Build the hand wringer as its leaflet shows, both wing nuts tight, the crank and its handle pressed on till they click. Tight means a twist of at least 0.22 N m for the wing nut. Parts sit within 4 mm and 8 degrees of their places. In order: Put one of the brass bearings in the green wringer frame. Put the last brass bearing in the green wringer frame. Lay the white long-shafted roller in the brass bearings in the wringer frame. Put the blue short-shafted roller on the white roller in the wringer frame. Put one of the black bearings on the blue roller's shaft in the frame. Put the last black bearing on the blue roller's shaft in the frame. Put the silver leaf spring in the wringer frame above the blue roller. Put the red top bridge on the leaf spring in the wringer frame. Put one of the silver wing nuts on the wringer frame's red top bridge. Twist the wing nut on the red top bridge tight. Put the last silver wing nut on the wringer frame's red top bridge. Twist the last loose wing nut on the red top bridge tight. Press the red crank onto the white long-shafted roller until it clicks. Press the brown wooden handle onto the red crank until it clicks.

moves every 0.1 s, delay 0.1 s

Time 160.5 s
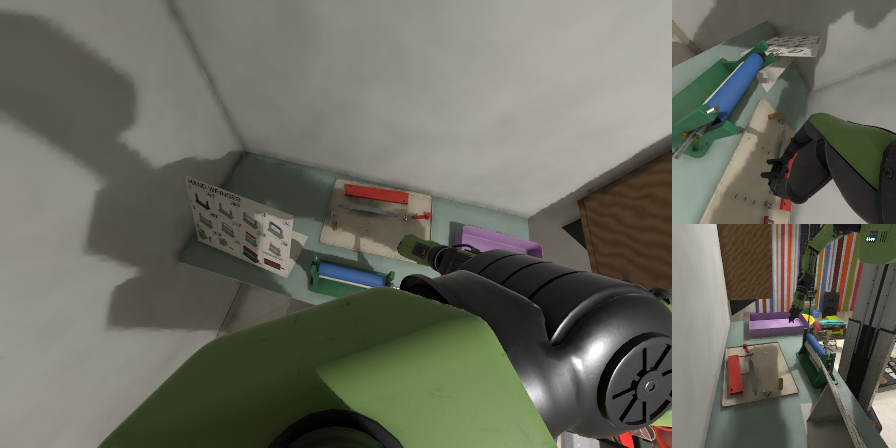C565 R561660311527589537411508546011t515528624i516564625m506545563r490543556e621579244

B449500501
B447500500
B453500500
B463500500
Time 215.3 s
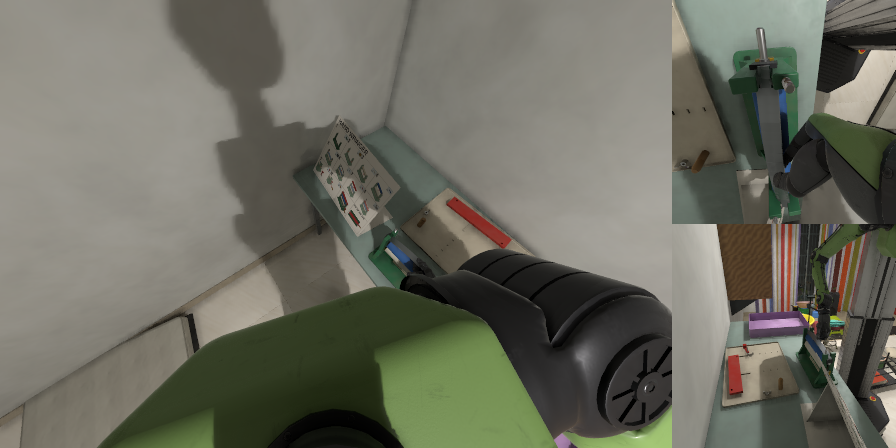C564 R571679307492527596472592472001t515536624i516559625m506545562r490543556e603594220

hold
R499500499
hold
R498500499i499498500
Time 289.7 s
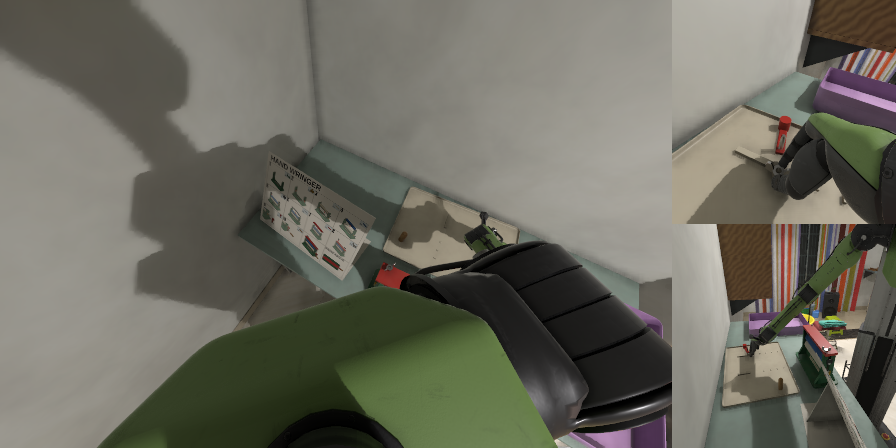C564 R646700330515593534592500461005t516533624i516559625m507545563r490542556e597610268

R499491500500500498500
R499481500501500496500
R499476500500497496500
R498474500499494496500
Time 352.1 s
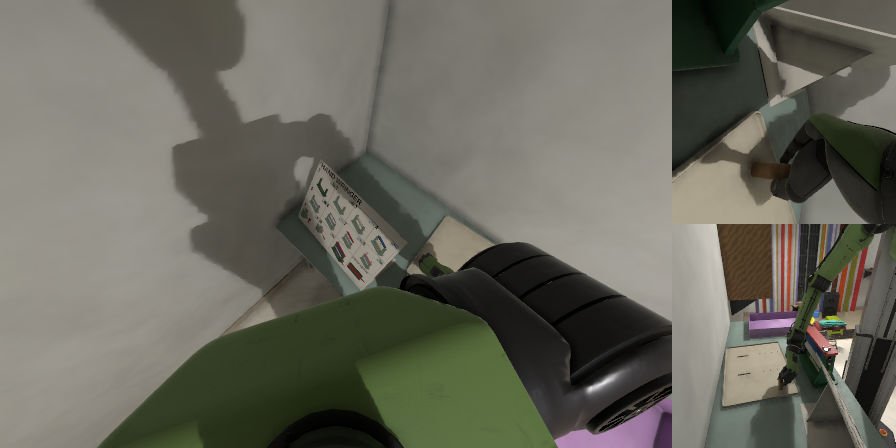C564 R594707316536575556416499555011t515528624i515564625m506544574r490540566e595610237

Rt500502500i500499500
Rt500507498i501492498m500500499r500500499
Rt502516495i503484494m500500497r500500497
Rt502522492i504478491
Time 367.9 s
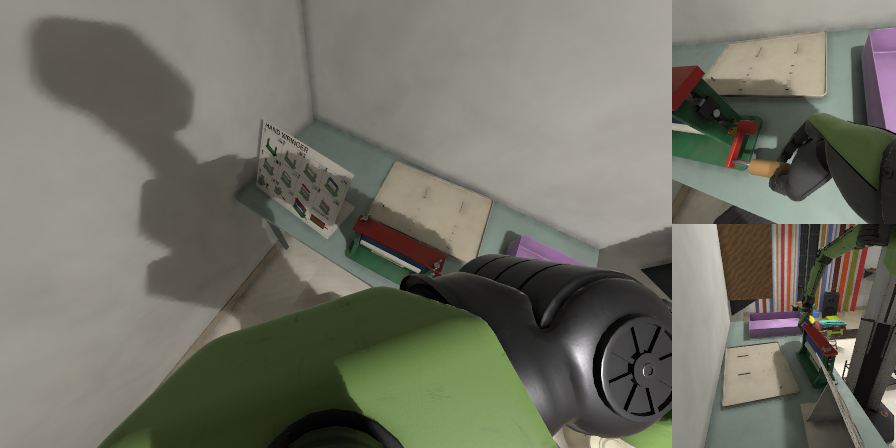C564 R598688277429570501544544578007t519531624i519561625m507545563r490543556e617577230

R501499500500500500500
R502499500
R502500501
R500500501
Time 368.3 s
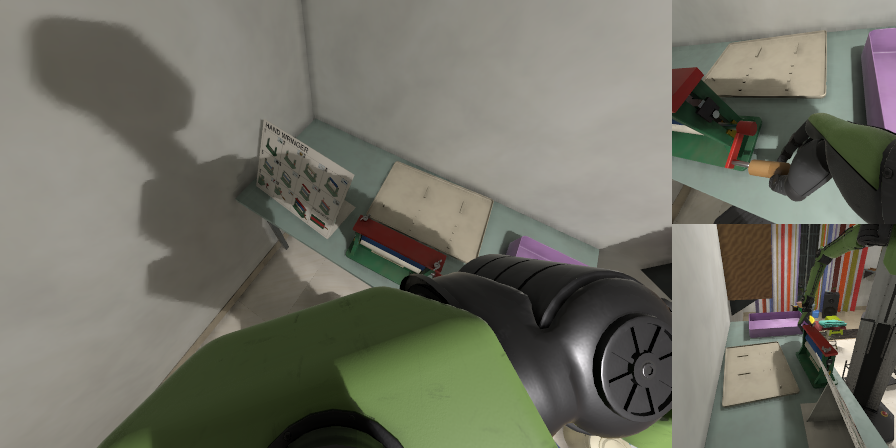C564 R599688277429570501544544578007t519531624i519561625m507545563r490543556e618577231

R498500501
hold
R498500501
hold
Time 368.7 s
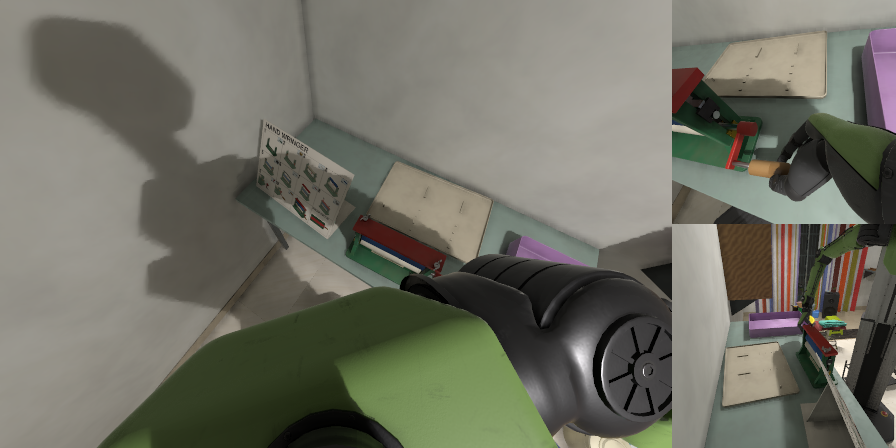C564 R599688277429570501544544578007t519531624i519561625m507545563r490543556e618577231

R497499501
hold
R499500501t504521493i501477491
R499501500
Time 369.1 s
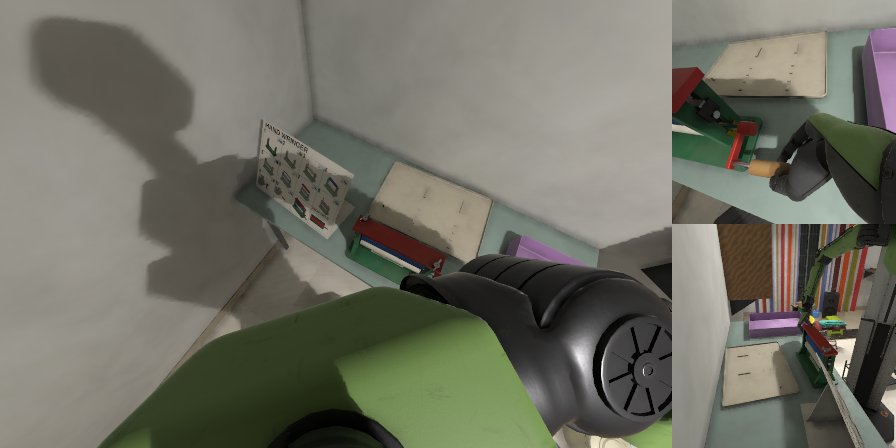C564 R598688277429570501544544578007t518531624i519561625m507545563r490543556e618577231

R498500499
Ri495475489
R496499501
R497499501500500500500
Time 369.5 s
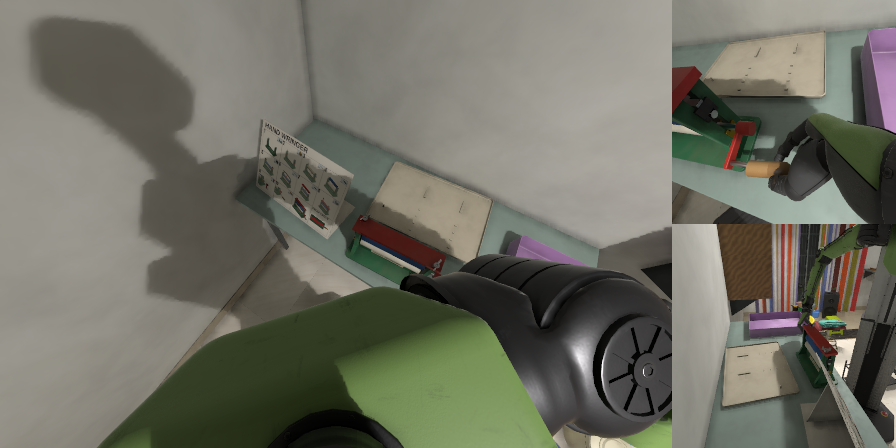C564 R598688277429570501545544578008t519530624i523560626m507545563r490543556e617577230

Rt505523492i499478490
R500500500
R499500499i496477489
R497500498t507523492i489478489
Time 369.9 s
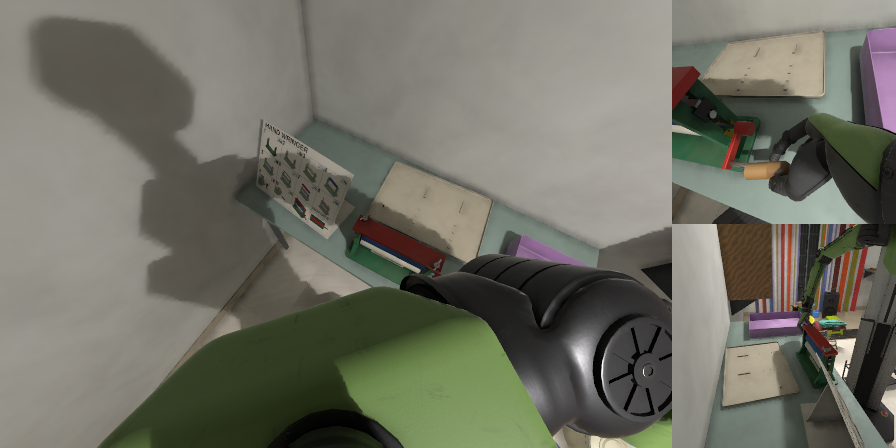C564 R599688277429571501545544578006t518530624i531557625m507545563r490543556e617577230

R499500497
R500499497t505524491i503482493
Rt498524492
R499500501
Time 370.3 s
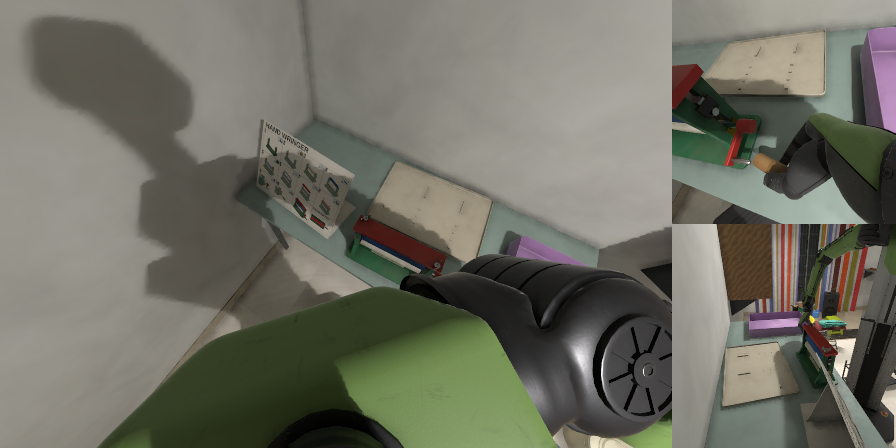C564 R599688276429570501545544578007t527531624i516560625m507545563r490543556e617578230

Rt494521493i503481492
R498500501
R498500501t495520493i504479491
R498500501
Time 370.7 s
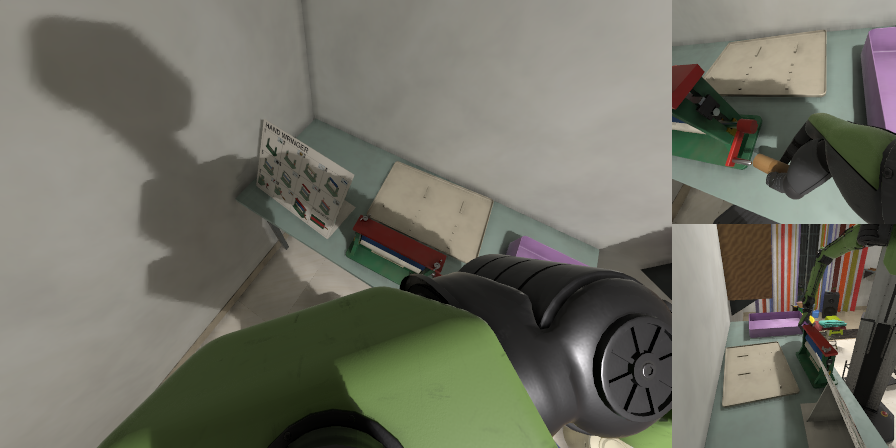C564 R598688276429571501545544578007t523532624i515562625m507545563r490543556e617578230

R498500501
R498499501t496520493i504478491
R498499501
R498500501
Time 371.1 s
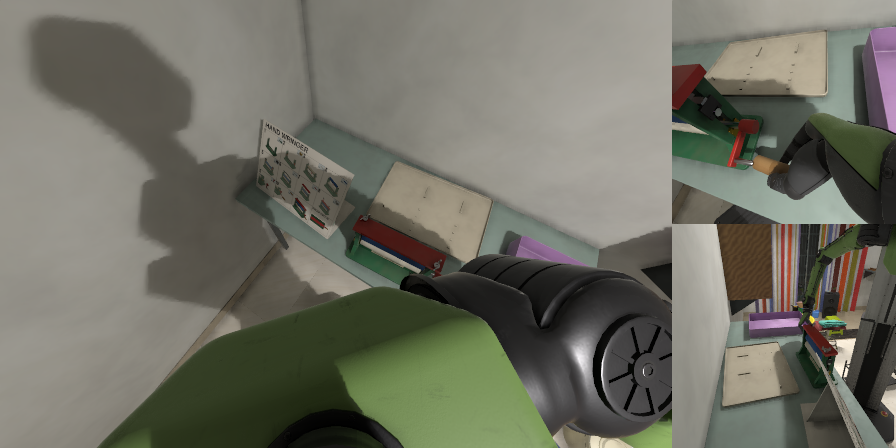C564 R597688277429571501545544578007t521532624i515562625m507545563r490543556e617578230

R498500501
R498499500
R498499500
R498500501t497520493
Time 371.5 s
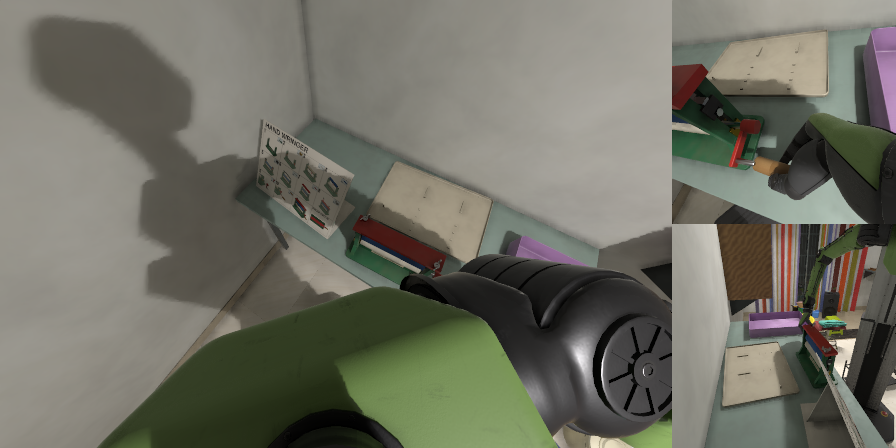C564 R597688277429571501545544578007t520531624i515562625m507545563r490543556e617578230

R497500501
hold
R499500501
R499500501
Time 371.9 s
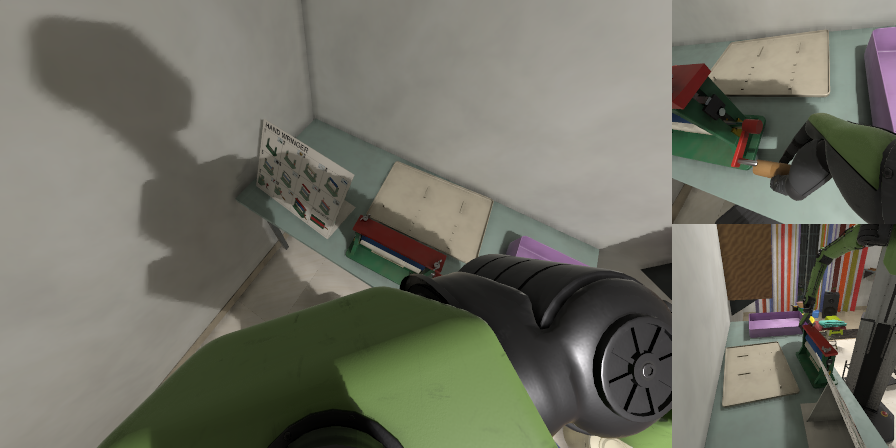C564 R596688277429571501545544578007t517531624i515562625m507545563r490543556e617578230

R498500501
R498500501
R498500501
R498499501499500500500
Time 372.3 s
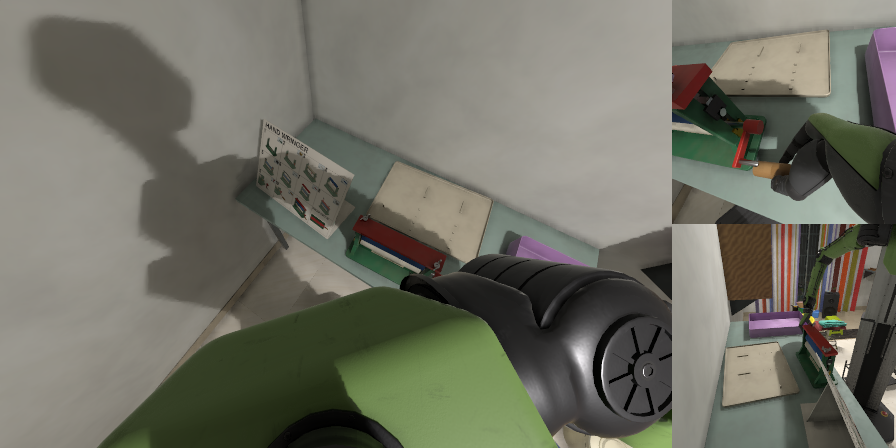C564 R595688278429571501545544578007t516531624i515562625m507545563r490543556e617578230

R498499501
R498500501500500500500
hold
R498500501500500499500
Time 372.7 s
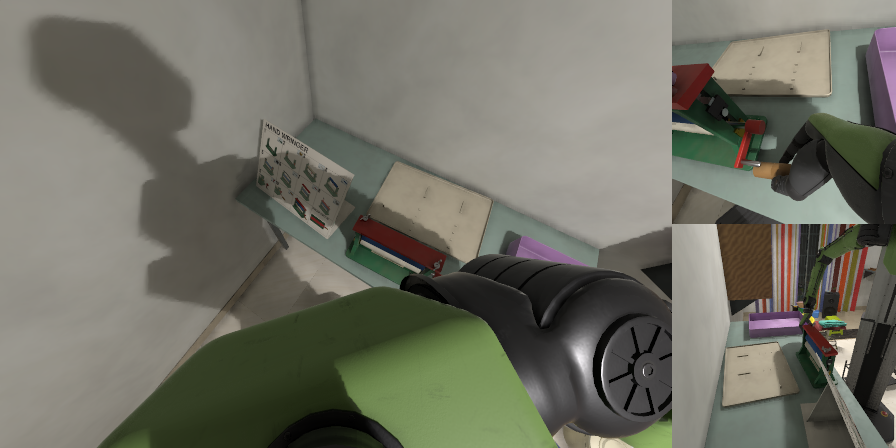C564 R595688278429571501545544578007t515531624i515562625m507545563r490543556e617578230

hold
R498499501
hold
hold
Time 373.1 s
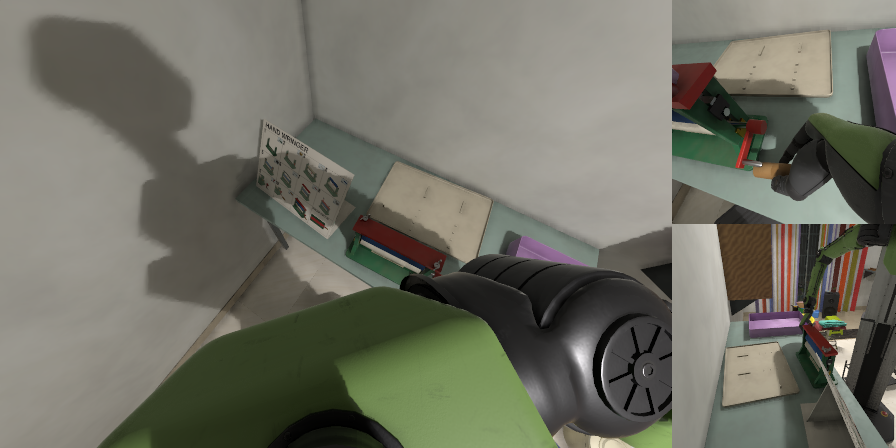C564 R594688279430571501545544578007t515531624i515562625m507545563r490543556e617577230

hold
hold
hold
hold
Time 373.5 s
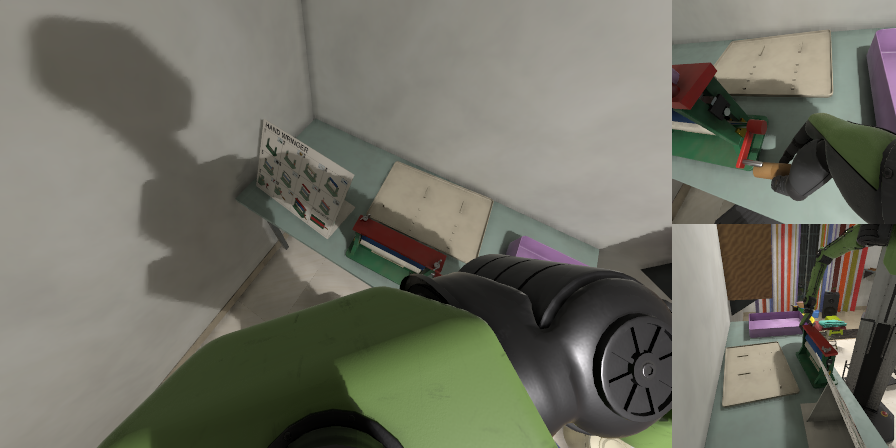C564 R594688279430571501545544578007t515531624i515562625m507545563r490543556e617577230

hold
hold
hold
hold
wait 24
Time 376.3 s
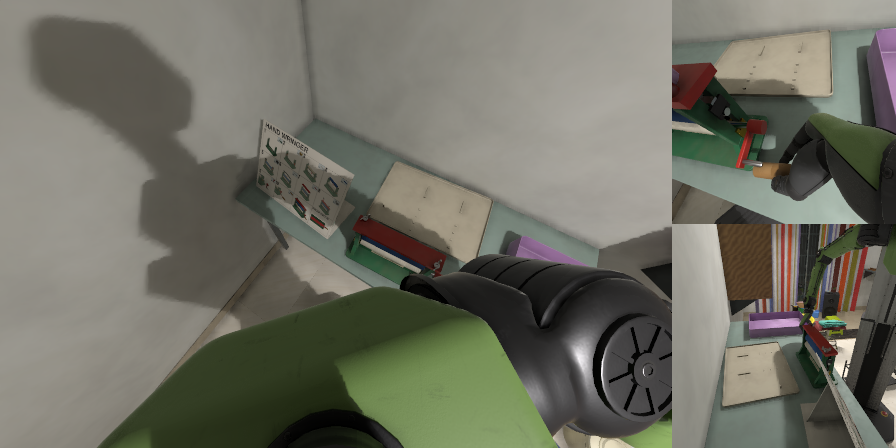C564 R594688279430571501545544578007t515531624i516562625m507545563r490543556e617577230

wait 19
R499500501501500501500
R500499501503502505500
R500499502505503509500
R500498502507503510500
R498498502506503509500t504521492
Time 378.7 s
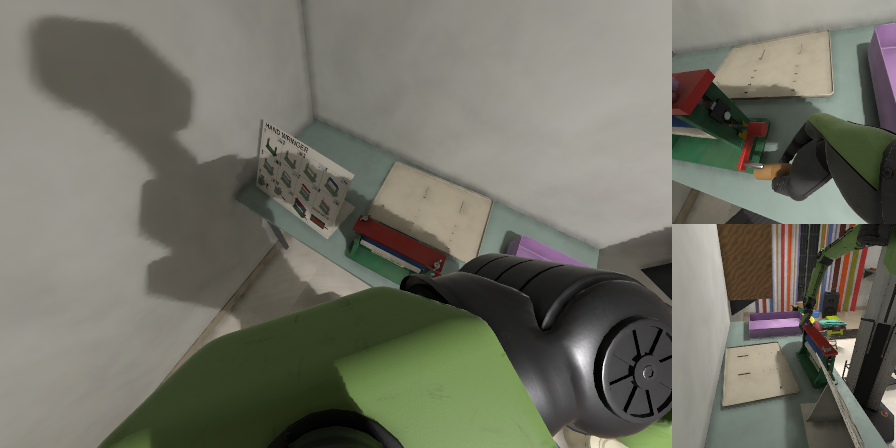C564 R594688279425566505544544578007t514531624i516562625m507545563r490543556e616580229

R496499503503502505500
R495500503
R495500503501500500500
R495500503
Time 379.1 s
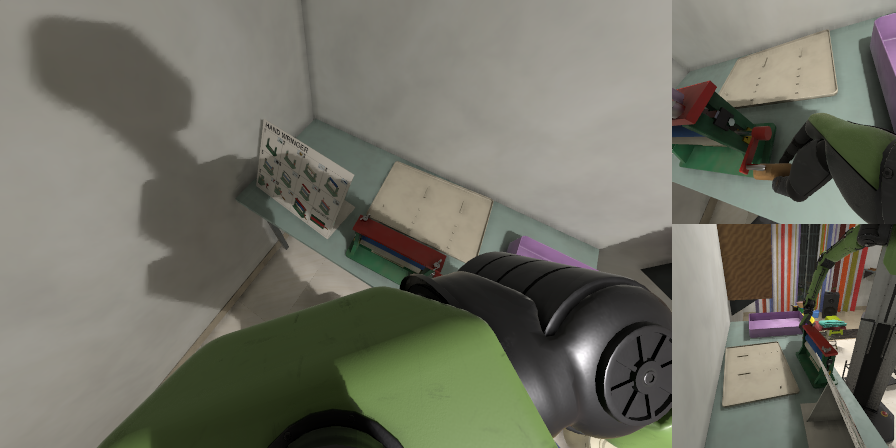C564 R593687280420559511543543580007t514531624i516561625m507545563r490543556e614583227

R496499502
R496499502
R496500502
R496500502
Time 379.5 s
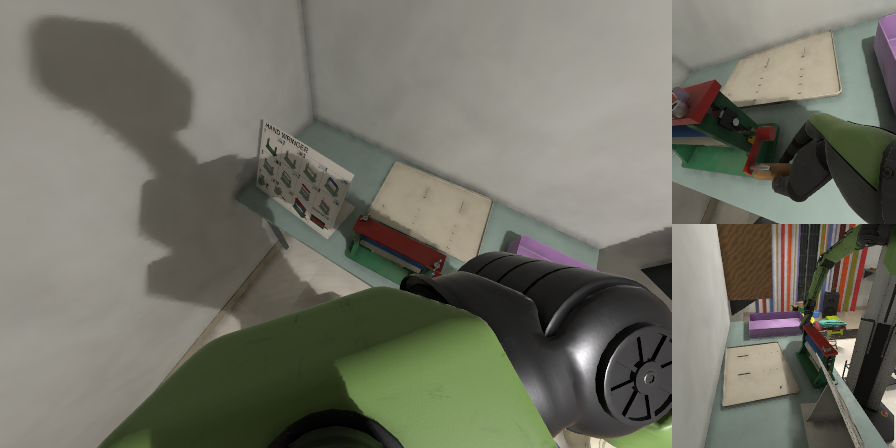C564 R591687281420559511543542580007t514531624i516561625m507545563r490543556e613583227

R495499503
R494499503
hold
hold
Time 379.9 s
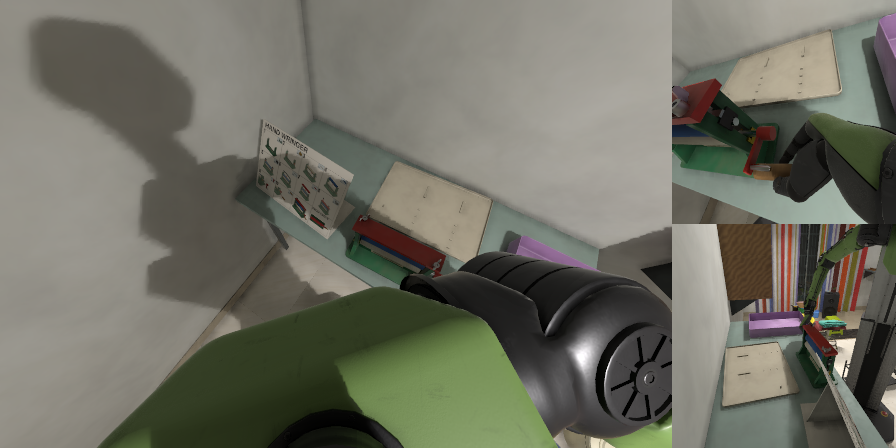C564 R590687282421560511543542580007t513531624i515561625m507545563r490543556e613583227

R497498502t507522493
R498498502
R499499501
R499499500
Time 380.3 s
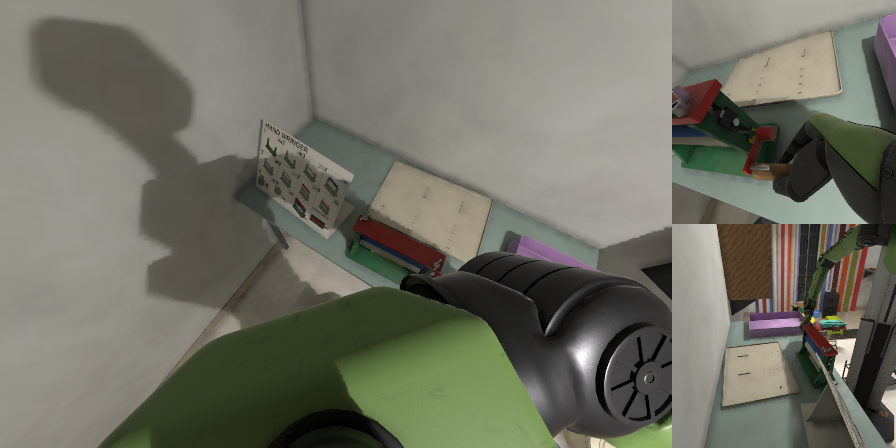C564 R590687282420559511543542580007t513531624i516561625m507545563r490543556e613583227

R499500500
hold
hold
R499499501
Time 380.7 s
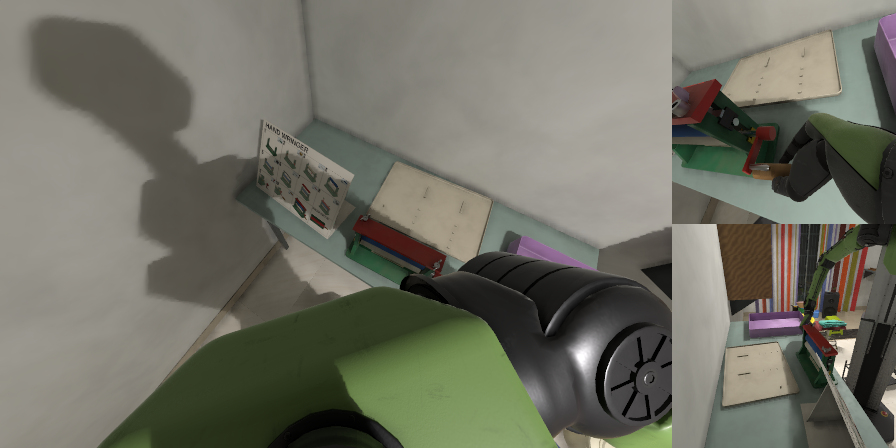C564 R591687281420559511543542580008t515531624i516561625m507545563r490543556e613583227

hold
R499500502500500499500
R497500502
R496499502
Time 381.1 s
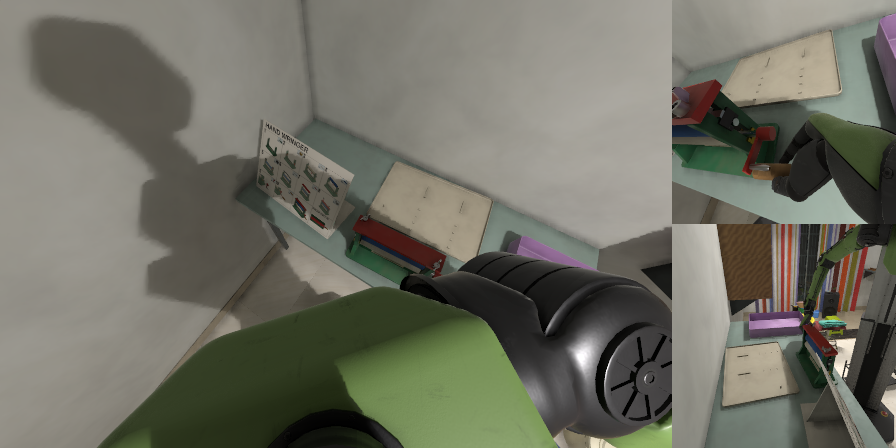C564 R591687281420560511543542580008t515531624i516561625m507545563r490543556e613583227

R495499503
R493499505501500500500
R492499505
Rt508522492i504479492
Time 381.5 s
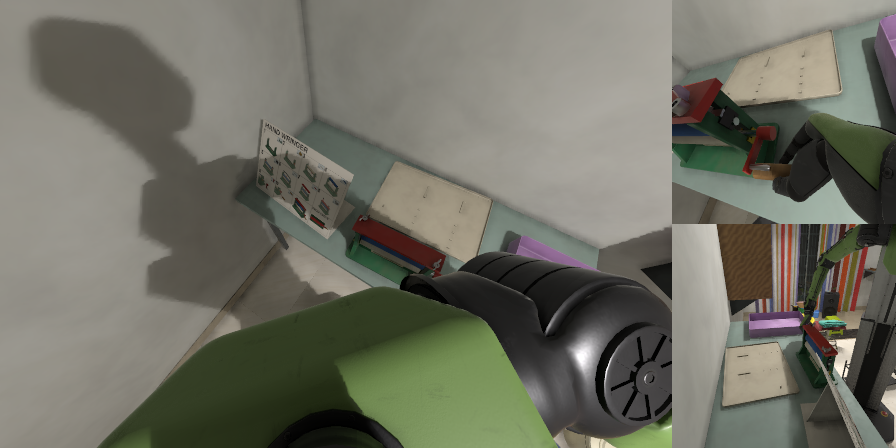C564 R590687282421560511543542580007t513531624i516561625m507545563r490543556e613583227

hold
hold
hold
R498499501
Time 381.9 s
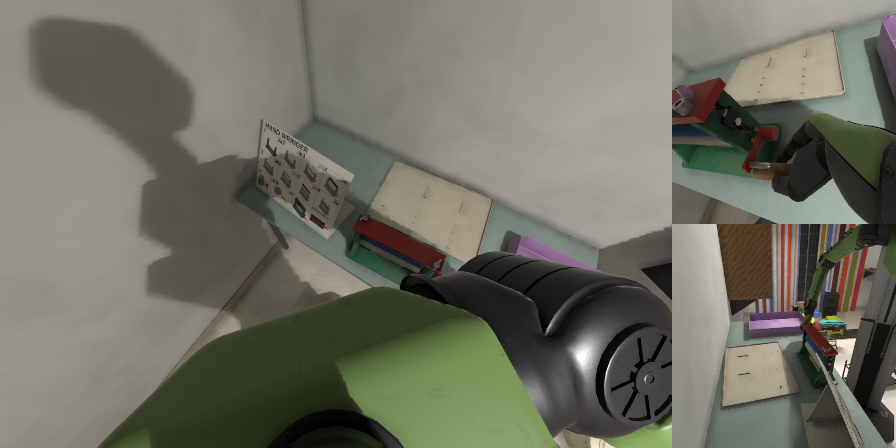C564 R589687282421560511543542580006t515532624i518560625m507545563r490543556e613584227

R500499500
R501499500
R501499500
hold
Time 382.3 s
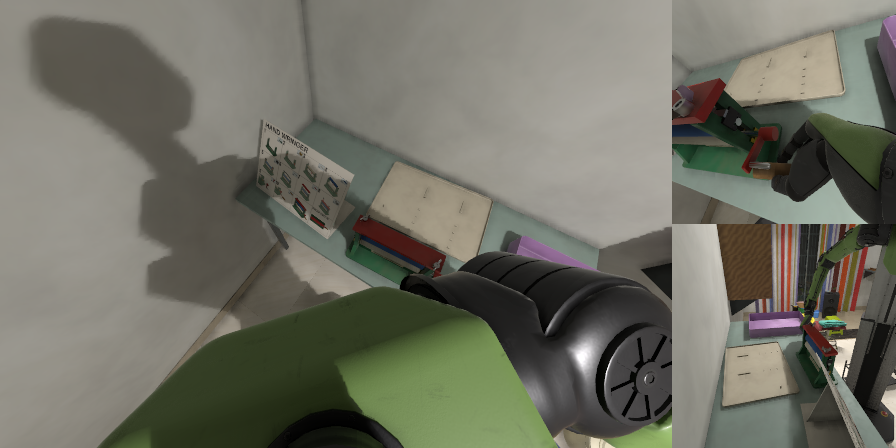C564 R590687282421560511543542580006t516532624i519560625m507545563r490543556e613584227

R500500499
hold
hold
hold
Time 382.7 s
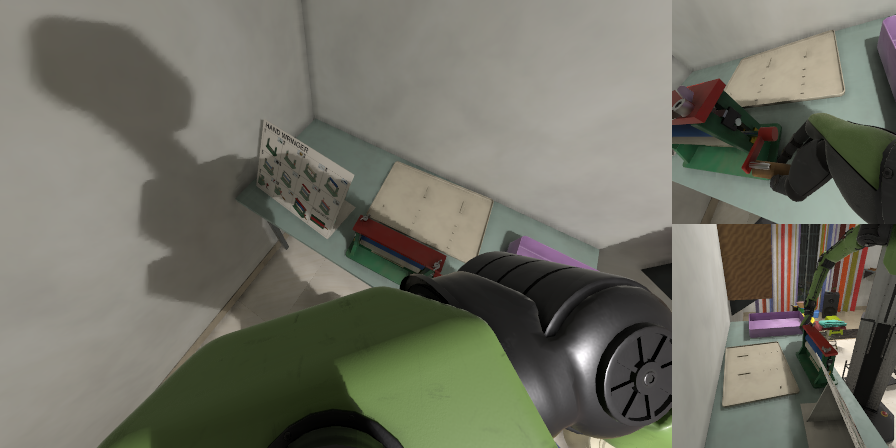C564 R590687282420560511543542580007t518531624i519561625m507545563r490543556e613584227

hold
hold
R502500499
R504500498499500500500
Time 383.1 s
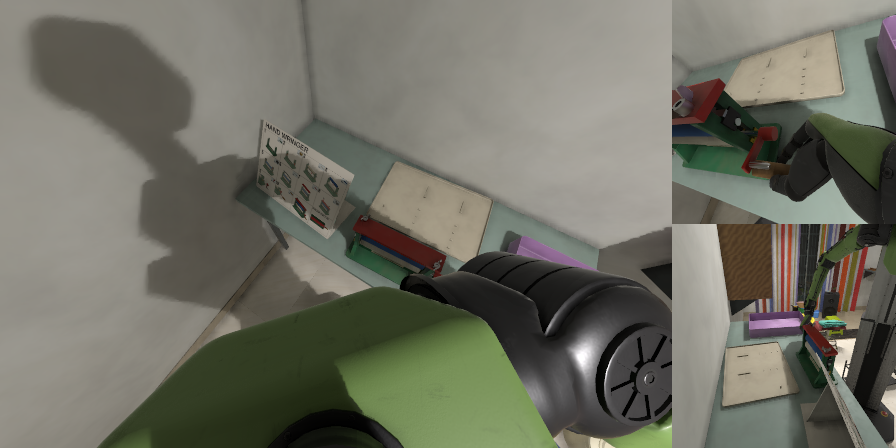C564 R590687282421560511543542580007t518531624i519561626m507545563r490543556e613584227

R502499499
R498500500
R496500502
R495500503501500500500
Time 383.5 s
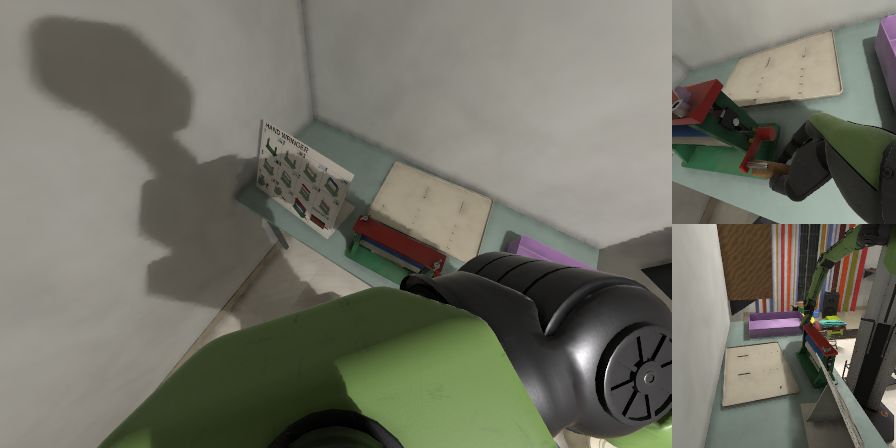C564 R590687282421560511543542580007t518531624i518561626m507545563r490543556e614583227

R495500503
R495499502
R496499502
hold
